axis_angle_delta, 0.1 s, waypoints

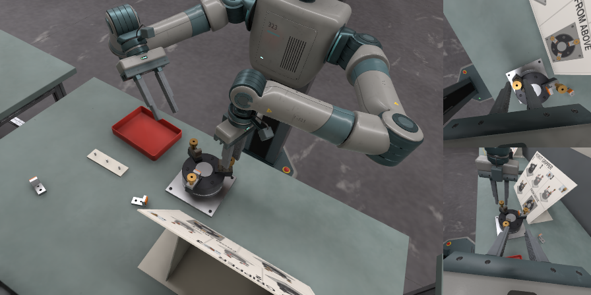R 613 -141 226, 22 70 -67, 95 -30 0, 44. L 588 70 148, 0 0 -100, 97 -22 0, 33. Base. Camera 1063 237 805, -58 -25 -77, -52 84 12

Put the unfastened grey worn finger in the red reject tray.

right position: 0.0 0.0 0.0; rotation: 0.66 0.08 -0.75 0.5
left position: 0.0 0.0 0.0; rotation: 0.00 -0.01 -1.00 56.3
base: 0.0 0.0 0.0
